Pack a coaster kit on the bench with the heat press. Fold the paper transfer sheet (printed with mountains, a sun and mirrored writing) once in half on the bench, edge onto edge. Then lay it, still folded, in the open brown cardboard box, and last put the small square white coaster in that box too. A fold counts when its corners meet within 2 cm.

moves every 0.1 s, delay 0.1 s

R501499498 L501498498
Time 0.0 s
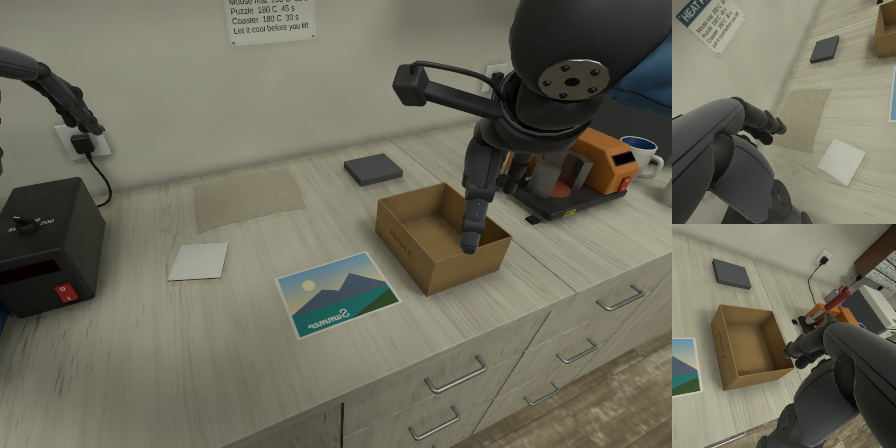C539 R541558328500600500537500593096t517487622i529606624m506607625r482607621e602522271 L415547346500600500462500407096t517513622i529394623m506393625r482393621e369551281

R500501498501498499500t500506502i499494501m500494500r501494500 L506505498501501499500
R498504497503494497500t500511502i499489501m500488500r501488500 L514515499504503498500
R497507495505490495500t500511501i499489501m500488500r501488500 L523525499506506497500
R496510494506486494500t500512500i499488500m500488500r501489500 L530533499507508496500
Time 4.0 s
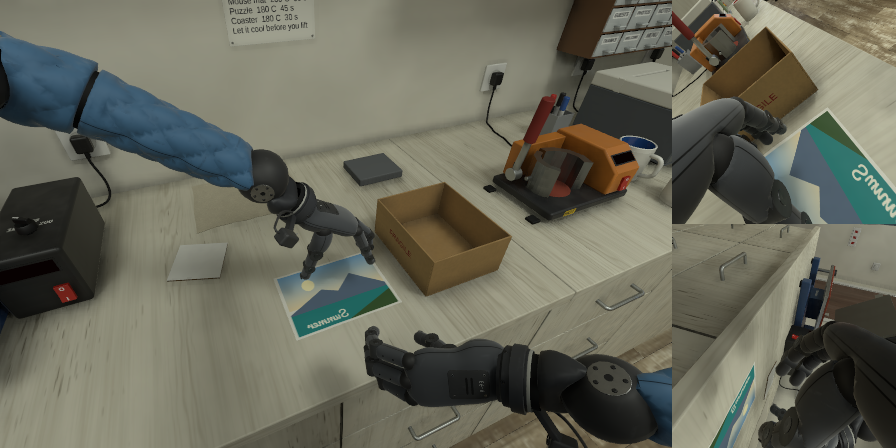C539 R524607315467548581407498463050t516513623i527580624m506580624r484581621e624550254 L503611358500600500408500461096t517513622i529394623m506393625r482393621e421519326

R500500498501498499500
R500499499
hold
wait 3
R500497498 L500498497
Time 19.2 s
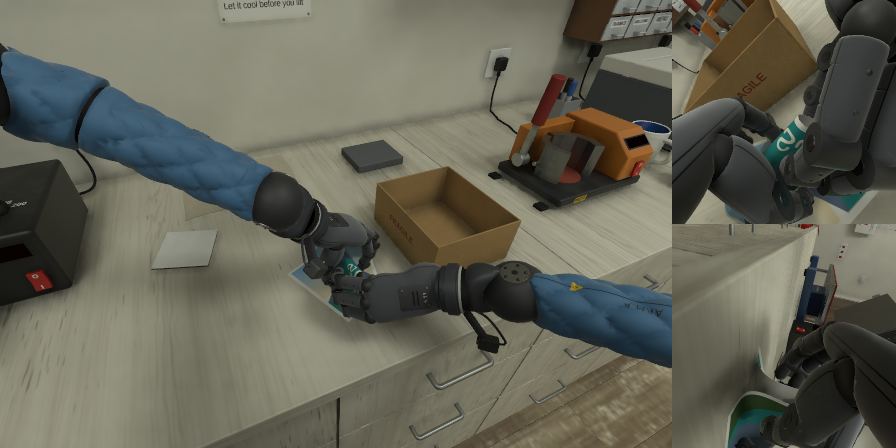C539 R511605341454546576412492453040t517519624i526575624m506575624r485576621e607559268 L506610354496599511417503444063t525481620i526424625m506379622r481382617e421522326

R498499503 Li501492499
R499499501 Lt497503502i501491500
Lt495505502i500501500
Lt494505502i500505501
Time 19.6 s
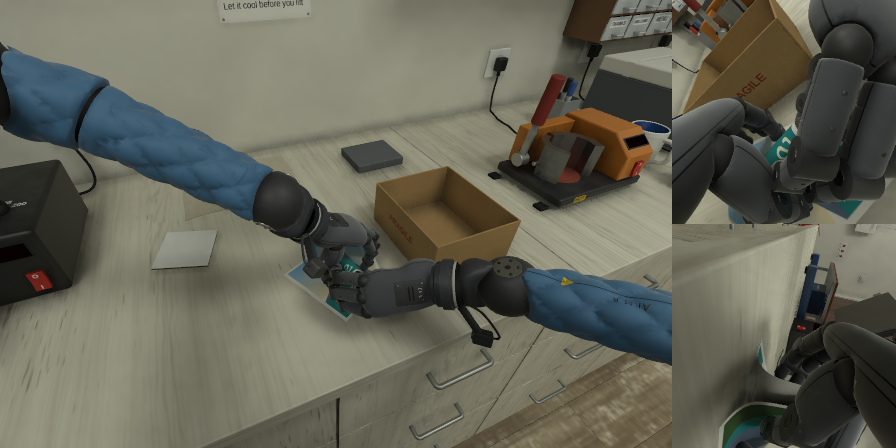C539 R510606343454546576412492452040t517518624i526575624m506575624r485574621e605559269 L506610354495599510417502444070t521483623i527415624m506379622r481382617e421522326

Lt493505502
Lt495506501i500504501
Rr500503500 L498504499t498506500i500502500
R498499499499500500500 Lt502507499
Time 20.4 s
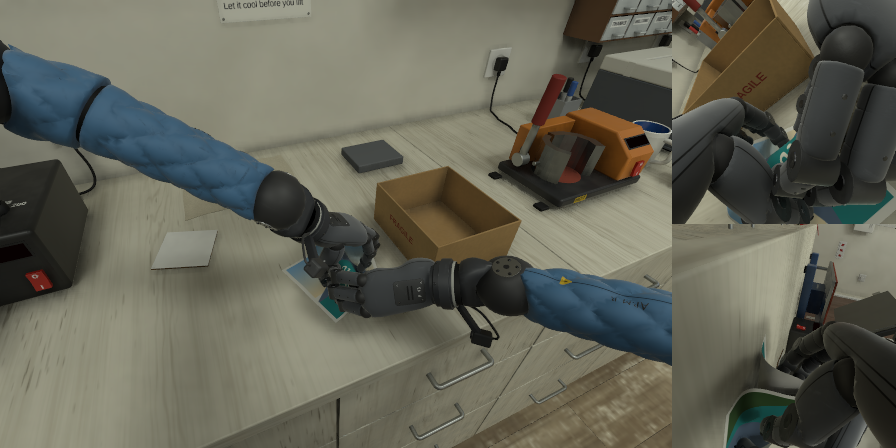C539 R510606342454547576412491453040t517518624i526575624m506575624r485575621e605559269 L506610354495599511417502444073t521489623i526421625m506379622r481382617e422522326

Lt504496499i500502500
Rt500503500i500498500m500498500r500500501 Lt496500502i500503500
Rt500505500i500496500m500495500r500496500 Lt493502504i500504501
Rt500505500r500495500 Li500505501
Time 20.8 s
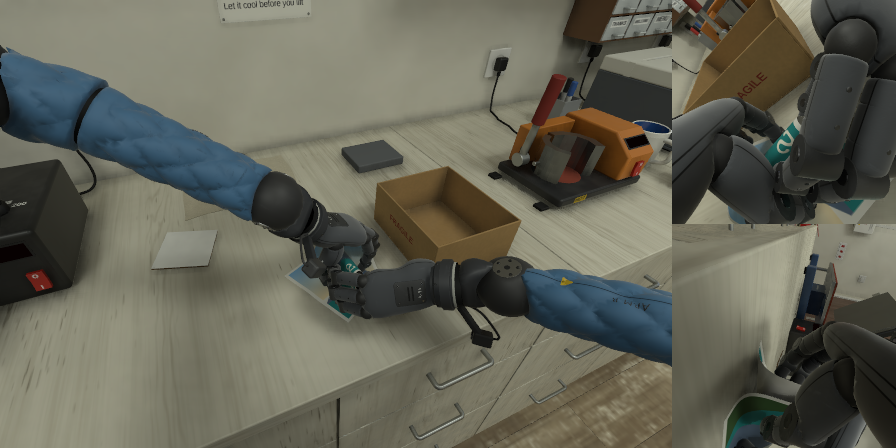C539 R510606342454547576413491452038t517520624i526574624m506574624r485575621e605559269 L506611354496599511417503445068t524485622i526421625m506379622r481382617e421522326

Rt500505500i500496500m500496500r500495500 Lt493501503
Rt500504500i500496500m500496500r500495500 Lt491503502i500502500
Rt500504500i500496500m500496500r500496500 Lt490504501i500499499
Rt500504500i500496500m500496500r500495500 Lt492505499i500497499
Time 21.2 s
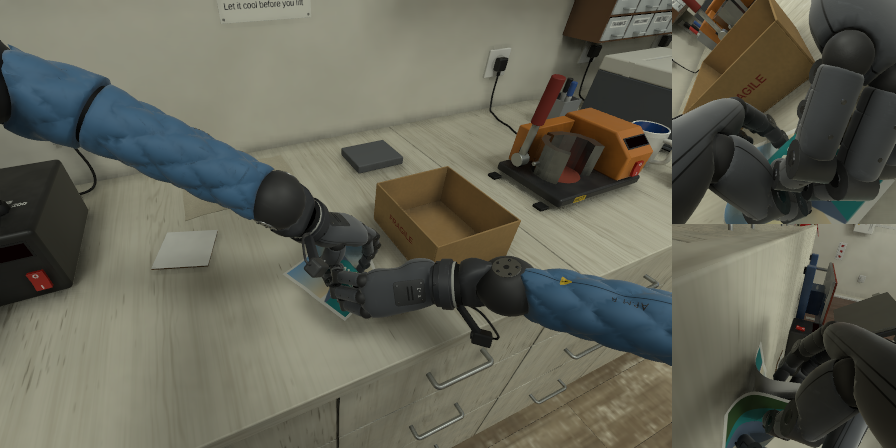C539 R510605343454547576412491452027t517525624i526569624m506568624r486568621e605559269 L506610354495599510417502444066t518484625i526425625m506379622r481382617e422522326

Rt500504500i500496500m500495500r500496500 Lt497506498
Rt500504500i500496500r500495500 Lt503504497
Rt500505500i500496500m500495500r500495500 Lt510499497i500498500
Rt500505500i500496500m500495500r500495500 Lt513496498i500497501
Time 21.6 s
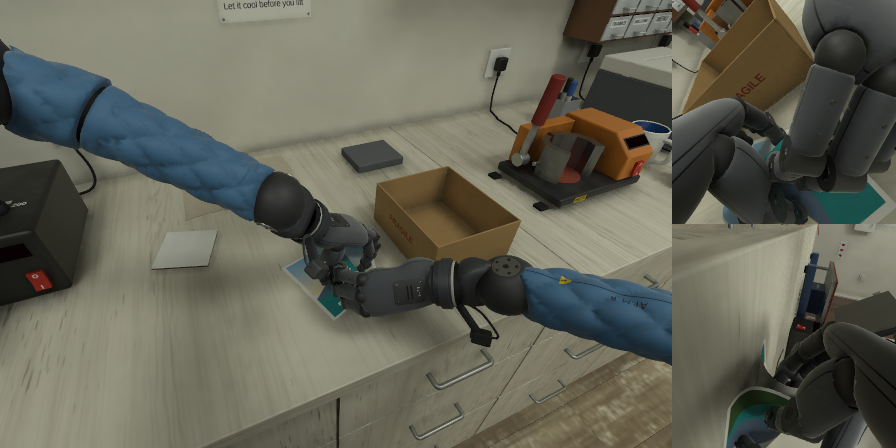C539 R510606343455547576412491453018t517530624i525564624m506563624r486563621e605559269 L506611354495599511417502444071t515489623i526423624m506379622r481382617e422522326

Rt500505500i500496500m500495500r500495500 Lt505498500i500496501
Rt500505500i500496500m500495500r500495500 Lt499499502
Rt500505500i500496500m500495500r500495500 Lt496500502i500495501
Rt500506500i500496500m500495500r500495500 Lt494500502
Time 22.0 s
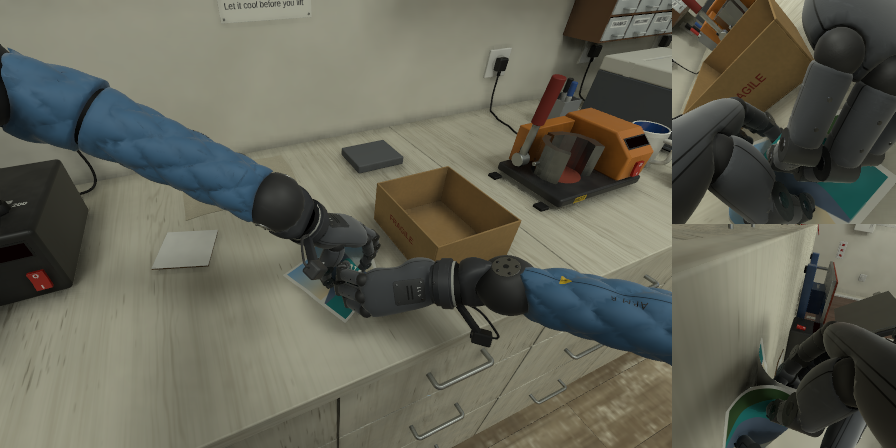C539 R510606343455547576412491453007t517535624i525560625m506557625r487557621e605559269 L506610354496599511417503444069t523485623i526421625m506379622r481382617e421522326

Rt500506500i500495500m500495500r500495500 Lt492500502i500498500
Rt500506499i500495500m500494499r500495500 Lt490500502i500501500
Rt500507499i500495500m500494499r500495500 Li500503499
Rt500507499i499494500m500494499r500496500 Lt494501500
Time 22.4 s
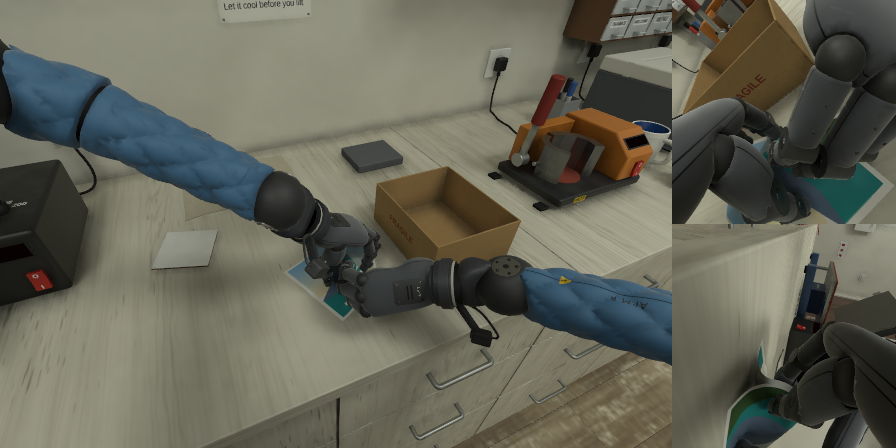C539 R510606343455547576412491453000t517539624i524555625m506553625r487551621e605559270 L506610354495599510417502444069t516485625i527419625m506379622r481382617e422522326

Rt500503499i499494499 Lt500503499
Rt500505499m500498499 Lt505505497
Rt501512497i499493498m500496498 Lt510501496
Rt502519494i499491497m500494497 Lt514496495
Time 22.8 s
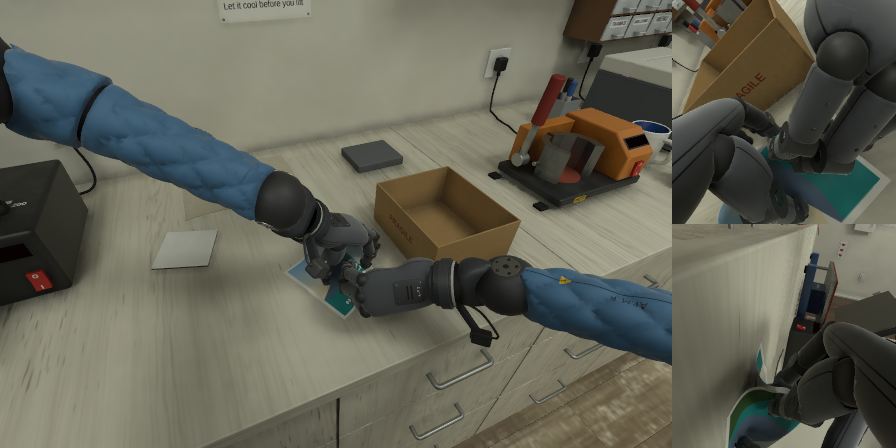C539 R510606343455547576412491453000t517538625i524553626m506551626r487548621e605559269 L506610354495599511417501444069t516486624i526422624m506379622r481382617e422521326

Rt502522492i499488495m500493496 Lt513494496i500499501
Rt502522492m500492496 Lt501501501
Lt494503503
Lt491503504i500498501
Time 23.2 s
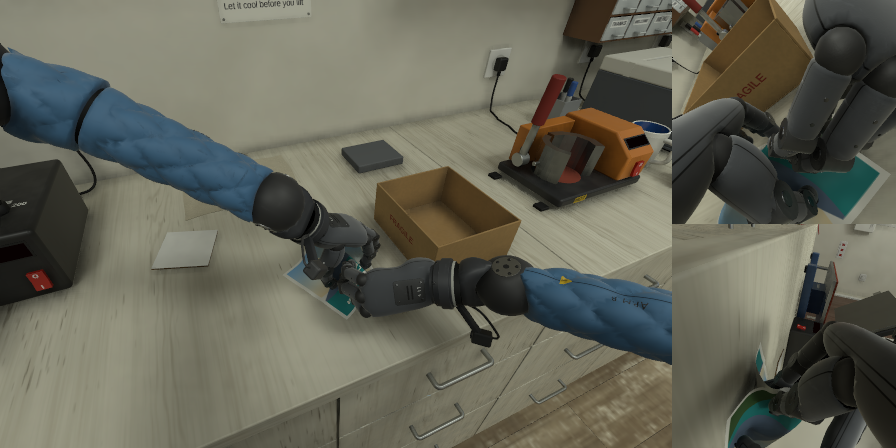C539 R510606343455547576412491453000t516540625i524553626m506552626r487548621e605559269 L506610354496599511417503444067t528484621i526422625m506379622r481382617e421522326

Lt494500502
Lt490500502i500497500
Lt487501501
Lt486502501i500498499
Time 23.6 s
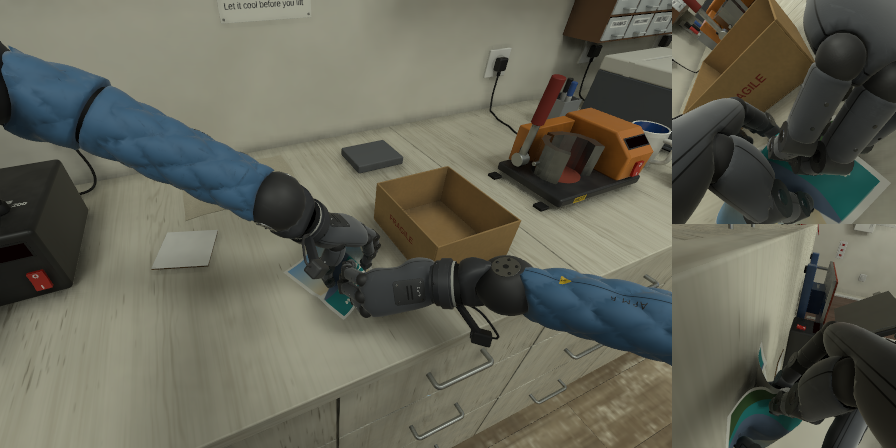C539 R510606343455547576412491453000t516540625i524553625m506552626r487548621e605559269 L506610353495599511417502444068t520484624i527420625m506379622r481382617e422522326

Lt490503500i500501499
Lt499503500i500503499
Lt508502499i500501500m500505501r500505502
L497495502t507500499m500520502r502517504
